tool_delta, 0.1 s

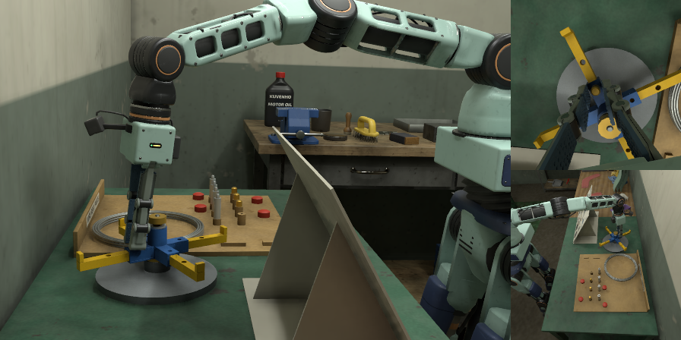R -181 310 932, -11 99 -5, -43 0 90, 22. Base. Camera 1249, 1 21 98, 100 -4 0

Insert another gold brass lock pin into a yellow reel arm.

R500500496 B500500500
